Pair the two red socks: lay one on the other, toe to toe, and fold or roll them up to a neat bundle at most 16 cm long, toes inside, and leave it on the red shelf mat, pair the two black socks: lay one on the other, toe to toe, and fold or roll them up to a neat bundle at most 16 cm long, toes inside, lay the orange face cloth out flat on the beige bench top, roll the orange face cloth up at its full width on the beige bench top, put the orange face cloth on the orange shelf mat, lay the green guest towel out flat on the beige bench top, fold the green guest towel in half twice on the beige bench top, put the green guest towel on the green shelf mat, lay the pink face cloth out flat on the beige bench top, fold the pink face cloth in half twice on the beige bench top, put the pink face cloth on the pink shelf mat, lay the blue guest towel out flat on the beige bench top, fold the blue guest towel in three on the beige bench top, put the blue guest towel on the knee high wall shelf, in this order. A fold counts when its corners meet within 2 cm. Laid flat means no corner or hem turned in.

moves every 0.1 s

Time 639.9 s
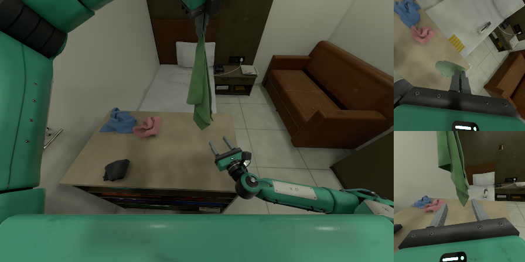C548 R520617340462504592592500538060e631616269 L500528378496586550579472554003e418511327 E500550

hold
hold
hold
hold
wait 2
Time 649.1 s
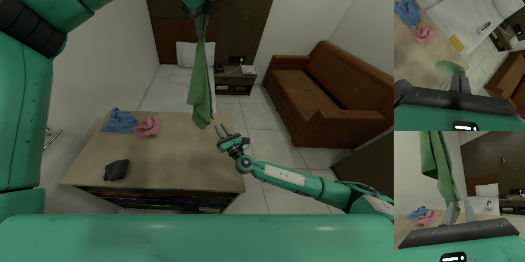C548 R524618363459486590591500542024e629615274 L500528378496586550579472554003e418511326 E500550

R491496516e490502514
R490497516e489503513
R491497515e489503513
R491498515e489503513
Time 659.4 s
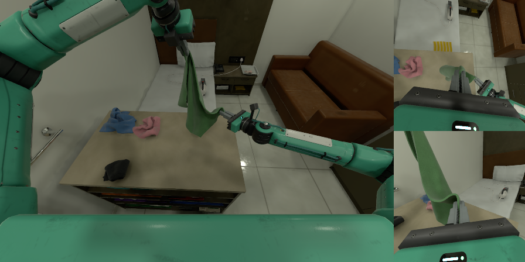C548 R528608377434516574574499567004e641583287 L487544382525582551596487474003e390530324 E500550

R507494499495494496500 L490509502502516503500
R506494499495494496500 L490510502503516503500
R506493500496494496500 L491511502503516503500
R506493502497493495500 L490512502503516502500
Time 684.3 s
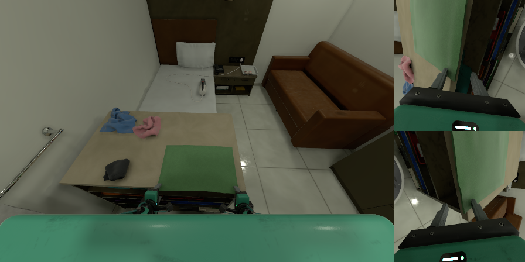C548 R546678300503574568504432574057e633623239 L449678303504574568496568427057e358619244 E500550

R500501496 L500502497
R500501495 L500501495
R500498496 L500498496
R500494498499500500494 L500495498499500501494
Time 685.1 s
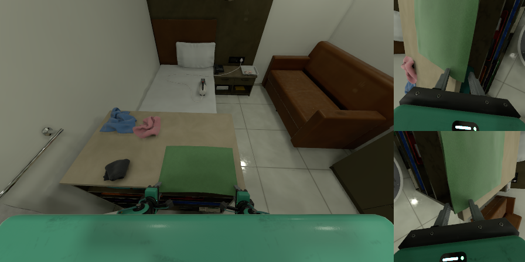C548 R546676301503574568504432573046e633622240 L449676306503573568496568427046e359620245 E500550

R500495504 L500495505
R500495499500500500490 L500496499500500500490
R500495497 L500496496
R500496497500500500493 L500496497500500500490
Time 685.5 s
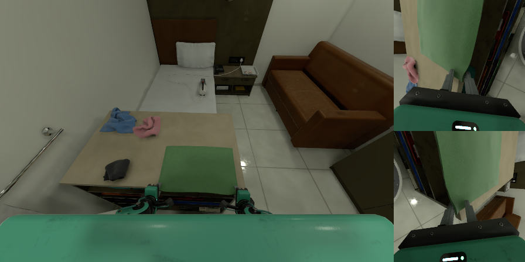C548 R546673302503573568504432573019e633622240 L449674306503573568496568427017e359619246 E500550

R500498497 L499497497501500500493
R500498497500500500493 L499497497501500500496
R500498496 L500498496
R500498496501500500495 L500498497500500500489
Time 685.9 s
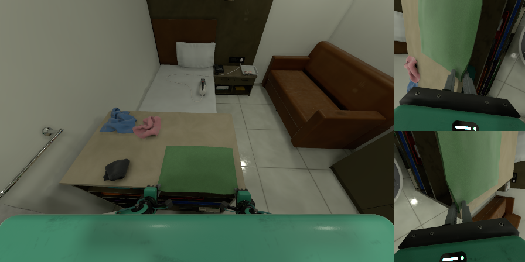C548 R546673301503573568504432573005e633622240 L449673305503573568496569427019e358619245 E500550

R500499497 L500499497
R500501497500500500500 L500500497500500500481
hold
R500501497 L500502497
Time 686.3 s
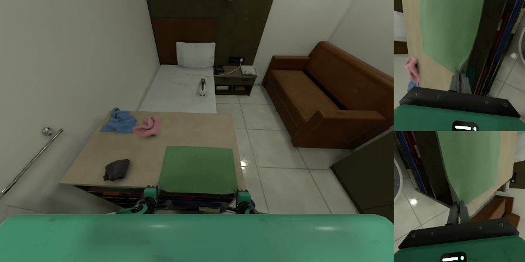C548 R546673300503573568504432573005e633622239 L449673305503572569496569428004e358619245 E500550

Re500500503
hold
R500500500
hold
hold
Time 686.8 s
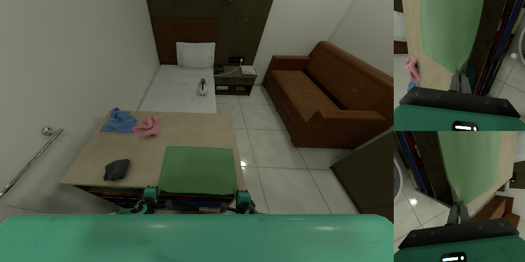C548 R546673300503573568504431573005e634621240 L449673305503572569496569428004e358619245 E500550

R500493501499500500500 L500495500498500500500
R501486504497500500500 L500488503496500500500
R501481507492501500495 L500483507491500501500
R501479509486501501500 L500479509487499501500
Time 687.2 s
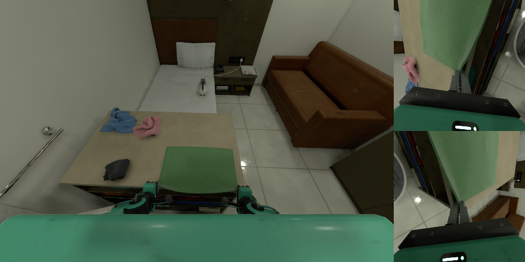C548 R546667302503579562504438578003e634621243 L449667307503579562496562422003e358618248 E500550

R501478510484500501500 L500478510484500500500
R501478511484500501500 L500478511484500500500
R500479513485500501500 L501479512485500501500e506496532
R500481514485500500500 L501482513485500501500
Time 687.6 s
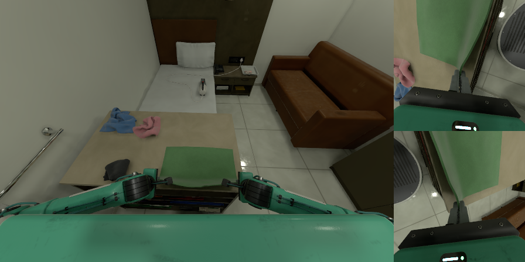C548 R547658308502591542505458591003e633620254 L449658312502591542496542410003e359617260 E500550

R501484515485500500500 L501484515485500501500
R501486516486500501500 L501486516486500501500
R500487517486500501500 L501486517486500501500
R500488517486500501500 L501488517486500500500
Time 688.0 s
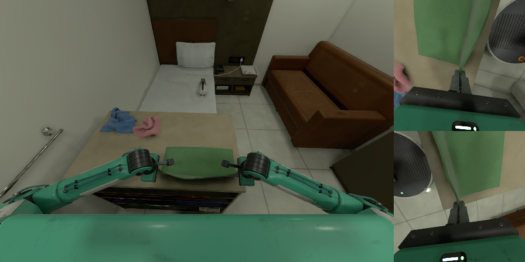C548 R547653314501597524505475597003e630620265 L449653318501597525495525403003e363616272 E500550

R501490519486500501500 L500490519485500500500
R501493520485500500500e492491532 L501492520485500501500
R501495521484500500500e494485535 L501494521485500501500e514493532
R501495522484500501500e495484533 L501495522485500501500e511486534
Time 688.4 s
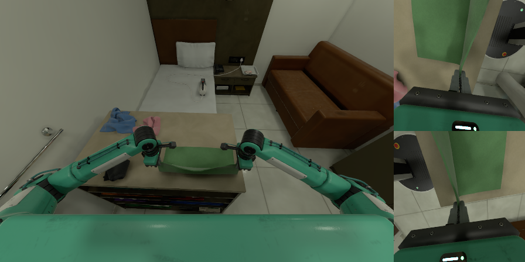C548 R547650324500600499505501600003e626616278 L450650328500600500495500400003e369615284 E500550

R501496521485500501500e494484530 L501496523484500501500e511484533
R501497520485500501500e493484529 L501498522485500501500e512484531
R501500520485500501500e492484528 L501500521486499500500e512484529
R501503521486500501500e491485527 L501503520486500500500e513484527
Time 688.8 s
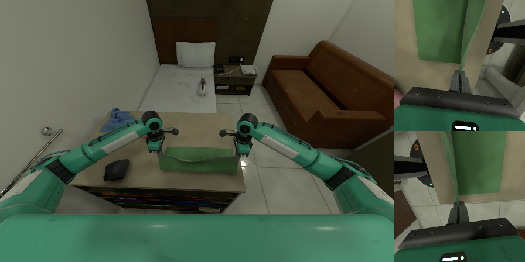C548 R548649332499598479505521598003e623609291 L450649337499598480495480402003e374608297 E500550

R501505520487500501500e489486525 L501505520486500501500e515485527
R501506520487500501500e487487524 L500507520486500501500e517486526
R501508520486500500500e484488525 L501508520487500500500e519487524
R501510521486500500500e482488525 L501509519487500500500e521487524
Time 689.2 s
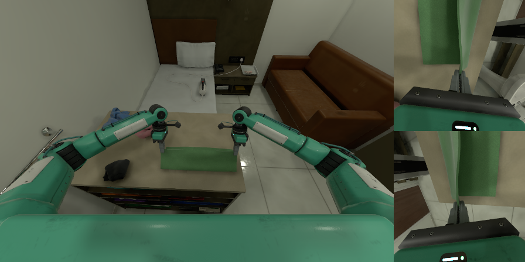C548 R548653342498590456504544590003e618604301 L451653347498590457495457410003e381601308 E500550

R501513520487500501500e481487526 L500512519487500501500e524486525
R501515519487500501500e478486526 L500514519487500501500e527485526
R501517519487500500500e474487527 L501517519487500501500e532486526
R500516518488500500500e471489526 L501517518488500501500e536489524
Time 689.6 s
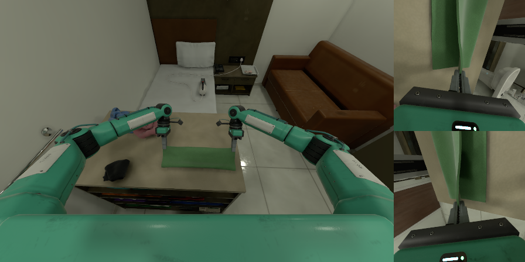C548 R548659350497581441504559581003e609598312 L451659355497581441496441419003e392595318 E500550

R500510511493500500500e480493516 L500510511492500500500e525494515
L499502503
hold
hold
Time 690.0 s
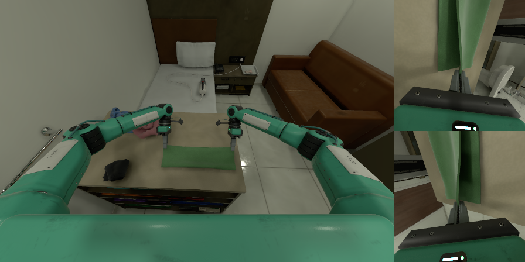C548 R549662353497577436504564577003e605596316 L451661358497577436496436423003e397593322 E500550

hold
hold
R500500500 L500500499
R500500500
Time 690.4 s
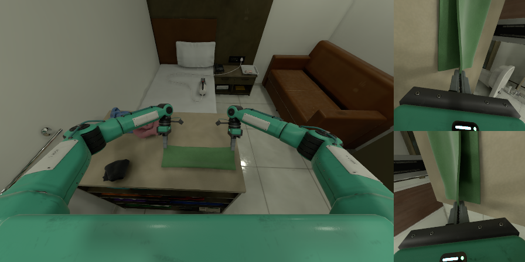C548 R549662353497577436504564577003e605596315 L451662357497577436496436423003e397593321 E500550

hold
hold
hold
R501504502497500500500e490498506 L501504502498500501500
R501509504494500500500e483496511 L501510504495500501500
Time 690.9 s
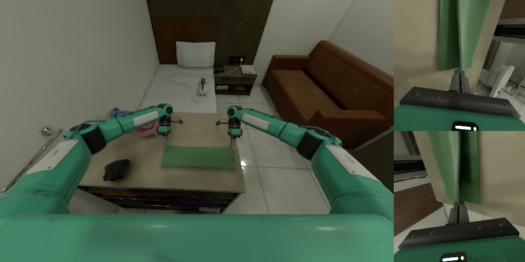C548 R549663354497576435504565576003e604596317 L451662358497576435496435424003e399594322 E500550

R501512506494500500500e479499511 L501512505494500500500
R502511506495500500500e479504507 L501511505495500500500
R501509503497500500500e482505504 L501509503497500500500
R501507501498500500500 L501508500498500500500
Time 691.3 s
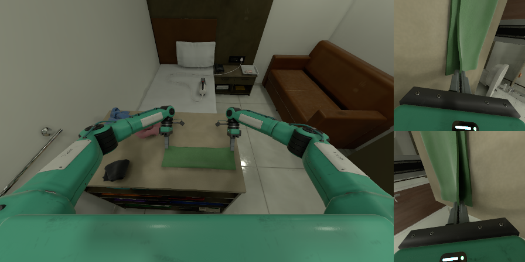C548 R549668356497571429504571570003e596596319 L452668360497571429496429429003e408596324 E500550

R500507500 L500506500
R499506500499500500500 L500506500499500501500
R499503500 L499503500
hold
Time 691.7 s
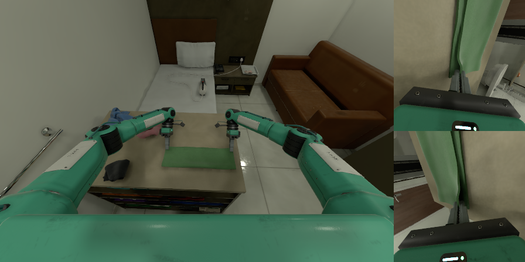C548 R549671357496569428504572569003e593598320 L452671361497570428497428430003e411598324 E500550

hold
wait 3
R500499498
L500499498
hold
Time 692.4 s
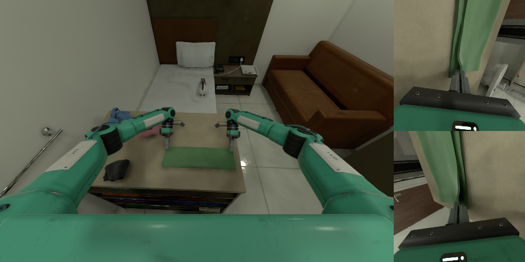C548 R549671357497570428504572569003e594598320 L452671361497570428497428430003e411598324 E500550

hold
R500497497500500500514 L500498498500500500514
R500496496500500500511 L500496497500500500511
R500495497 L500496496
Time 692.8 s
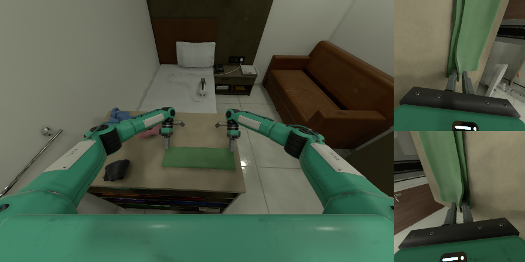C548 R549670356497570428504572569014e595598320 L452670360497570428497428430014e410598324 E500550

R500496498 L500497497
R500496501 L500497501
R500497504500500500504 L500496504500500500504
R500498506 L500497506
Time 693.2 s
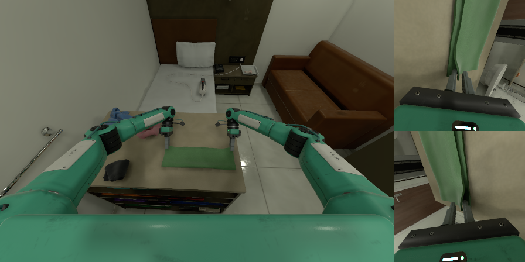C548 R550669357496569428504572569018e594597320 L452669362497570428497428431018e410597324 E500550

R500498507 L500497507500500500505
R500498508501500500500 L500498508501501500500
R500498509502500500500 L500498509502501499500
R500498509503500500500 L500498509503500500500
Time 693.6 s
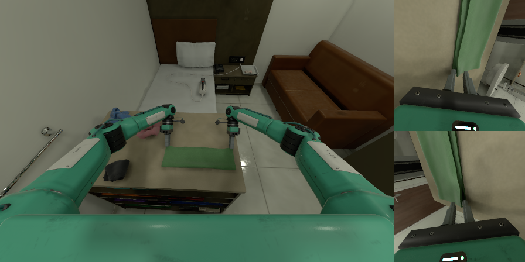C548 R550669361496570429504571570018e591597322 L452669365496570429496429430019e414596326 E500550

R500497508504500500505 L501497509504500500504
R501492504509500499500 L500492504509500500500
R500486499514500499507 L500487499514500499504
R500483496517500499500e534486491 L499483495517500499500
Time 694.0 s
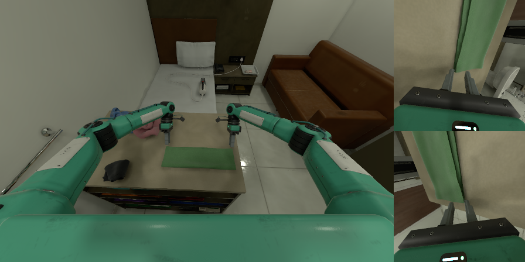C548 R550666363497579438504562579026e597594320 L452666367497579439496438421027e407594325 E500550

R499483495517500500504e532485491 L499483495517500499503
R500484496517500500500 L499483496517499499500
R500485497515500500500 L500485497515499499500e472488492
R500490497509500500500 L500490497509500499500
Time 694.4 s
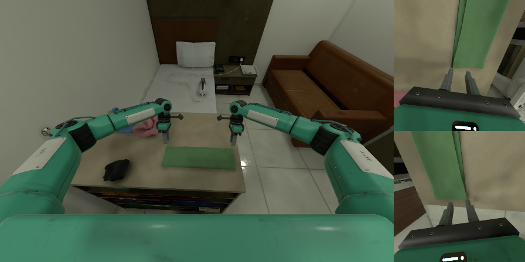C548 R550658362498592462504538592030e611587316 L452658366498592462496462408030e391588321 E500550

R500496498503500500500
hold
L500499500500500500500
hold
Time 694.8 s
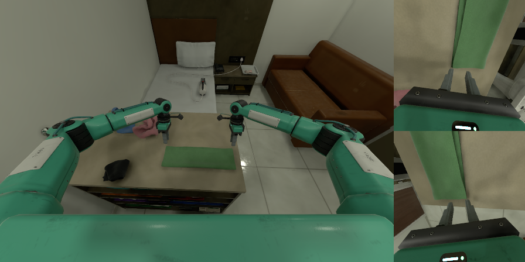C548 R550658362498593462504538593030e613587315 L452658366498593463496463407030e390587320 E500550

hold
hold
R500499498
hold
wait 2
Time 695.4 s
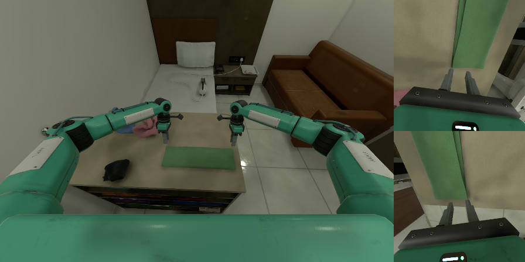C548 R550658362498593462504538593030e613587315 L452658366498593463496463407030e390587320 E500550

R490505488507500499513 L508505487507500500513
R480511477515500499526 L517510476514500499527
R476513471518500499500 L520512470517500499500
R476512473517500500514 L521512471517500499513
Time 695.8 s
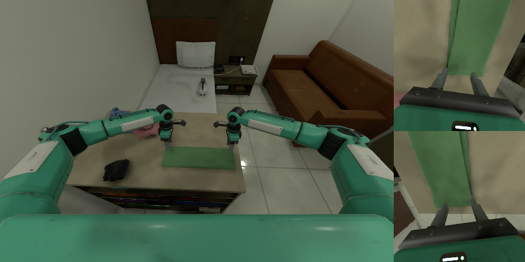C548 R543662354500598479505521598056e617589311 L458661358498598479495479402057e384590316 E500550

R475513474516500500500 L521513472517500499500
R477513476515500500500 L519514474516500499500
R485511485510500500500 L512512483510500499500
R495510494 L504510493
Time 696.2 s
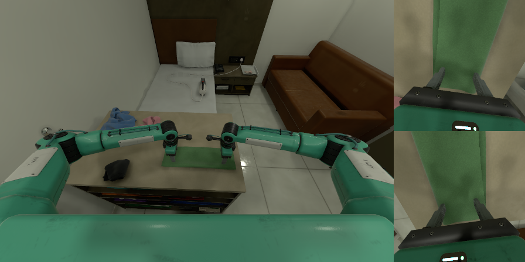C548 R534667345500600500505500600070e618593309 L465667349500600500495500400070e381594313 E500550

R499510499 L500510499
R500511500 L500511500
R500510500 L500510499
R500508499 L500508498
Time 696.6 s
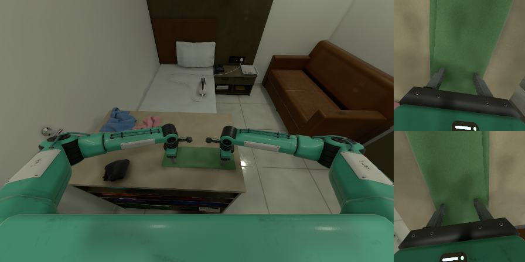C548 R534672345500600500505500600070e617595308 L465672348500600500495500400070e382596312 E500550

R500505499 L500505498
R500505499
hold
hold
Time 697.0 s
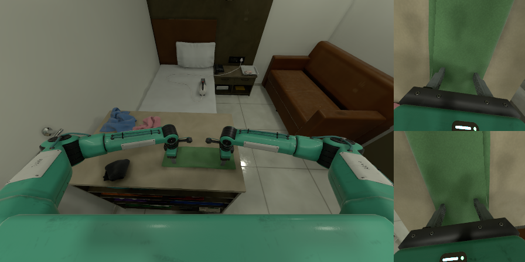C548 R534673346500600500505500600070e616596309 L465672349500600500495500400070e382596312 E500550

R499504493500506500500 L500504507500506500500
R499504488500512500500 L501504515500512500500
R499504485499514500500e501504496 L502504519500514500500
R498504484499514500500 L503504520500514500500
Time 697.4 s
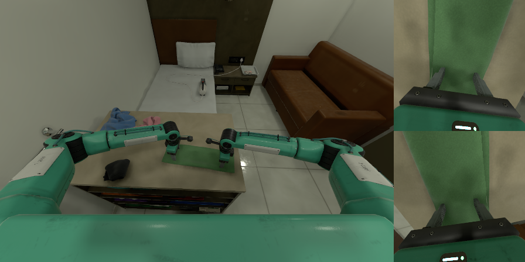C548 R533673343500600501518500598070e617597307 L466673354500600500482500402070e385595315 E500550

R496504484500514500500 L503504520500514500500
R495504484499514500500 L503504519501514500500
R495504484499514500500 L504504519501514500500
R493504485499515500500 L506504518500515500500
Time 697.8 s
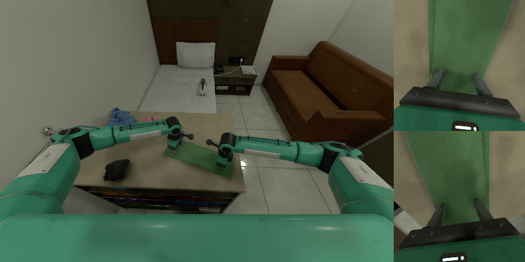C548 R531673337500600501538499592070e617600306 L468673362500600500462500407070e389594318 E500550

R493504485499515500500 L507504518500515500500
R493504486499513500500 L507504517501513500500e515496510
R495504490499508500500 L504504511501508500500
hold
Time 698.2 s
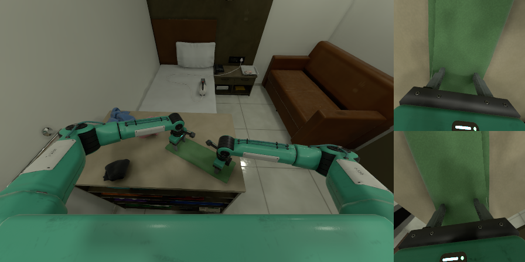C548 R529673333500600501554500584070e616603304 L471673369500600500446500416070e394592322 E500550

L500504500
hold
hold
R496503493500506500500 L504503506500506500500
R492502488500512500500 L508503513500512500500
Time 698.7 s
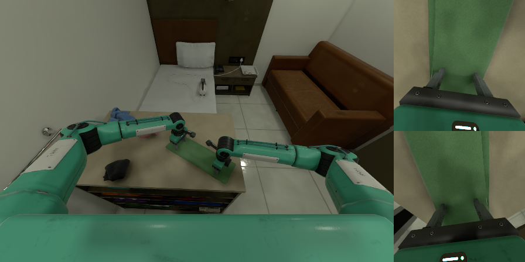C548 R528672331500600501559499581070e616603304 L472673370500600500441500419070e396592322 E500550

R489502487499514500500 L510503516500514500500
R489503489499514500500 L511503515501514500500
R488503489499514500500 L512503515501515500500
R487503489500514500500 L512503514500515500500
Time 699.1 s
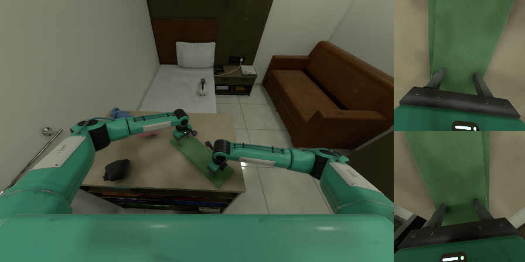C548 R523672327500600501574500567070e613608303 L477672377500600500426500433070e403591326 E500550

R487503490500515500500e489509500 L513503513500514500500
R487503490499515500500 L513503513500514499500
R486503491499514500500 L514503512500514499500
R485503492500514500500 L515503511501514500500
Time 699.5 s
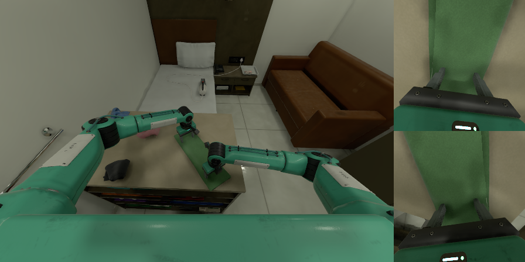C548 R518673324500600500585499552070e608612303 L482673382500600499415500447070e411591328 E500550

R484503492500514500500 L515503509501514500500
R484503491499514500500 L516502506500515500500
R484503491499514500500 L516502504500515500500
R484503491500514500500 L516503503500514499500
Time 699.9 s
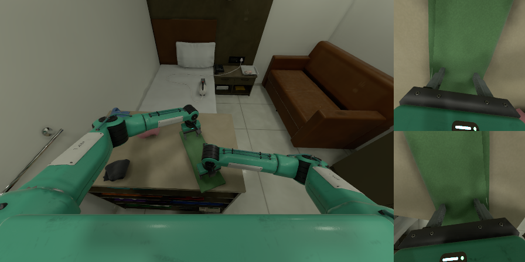C548 R511673321501600500595499531070e602617303 L489673385500600500405500469070e418590330 E500550

R482503490500514501500 L517503500500514499500
R482503489500515501500 L517503497500514500500
R483503490500515500500 L517503496500515500500
R483503491499514500500 L517503495500515499500
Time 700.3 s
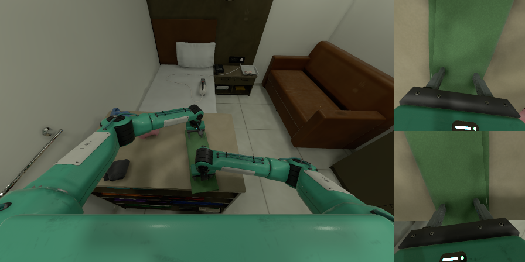C548 R503673317500600501599500510070e595622301 L496673385500600500401500490070e425591331 E500550

R483503492499514500500e483510499 L517503494500514499500
R483502493500513500500 L515503493500513500500e514499502
R489502496500508500500 L510503495500509500500
L504503497
